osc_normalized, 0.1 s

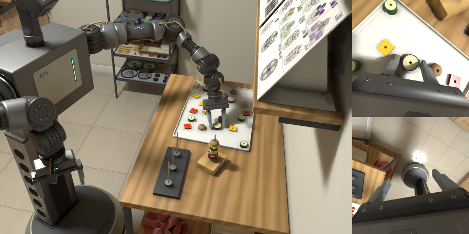R 402 -309 224, 0 0 -100, -57 -82 0, 110. L 621 430 23, 35 -41 -84, -76 -65 0, 55. Base. Camera 1005 -741 1053, -35 69 -63, 88 48 3

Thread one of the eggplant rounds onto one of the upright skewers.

[0.000, 0.000, 0.000, 0.000, 0.000, 0.000, -1.00, 0.000, 0.000, 0.000, 0.000, 0.000, 0.000, 0.73, 0.000, 0.000, 0.000]
